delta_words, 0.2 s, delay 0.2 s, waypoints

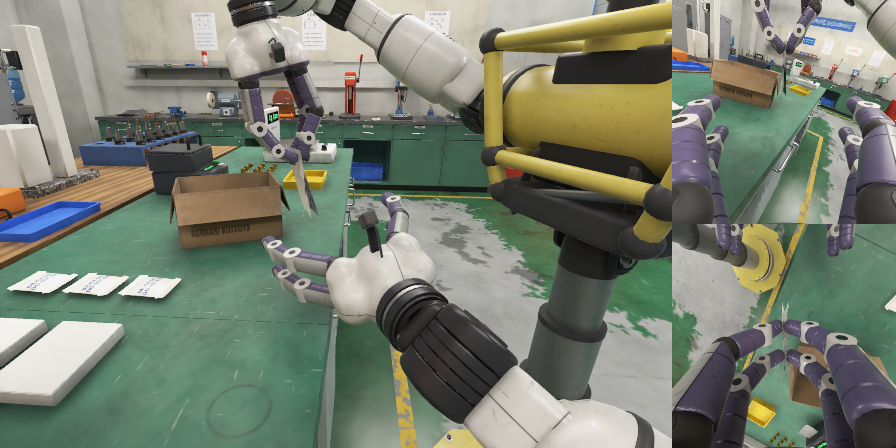R -91 126 753, 23 97 8, -90 24 -36, 0, tips 29 -12 237, 29 12 236, -29 14 236, -29 -11 236. L 3 257 597, -36 0 93, 91 -24 35, 202, tips 29 117 235, 29 -117 235, -29 -117 235, -29 116 234. Camera 376, 0 36 93, 100 -1 0

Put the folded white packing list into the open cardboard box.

R left 15 up 34 away 5 tipaway 1 cw 3t500514494i500482493m500483493r500518492 L right 1 down 1t500500500i500500500m500501501r500499501
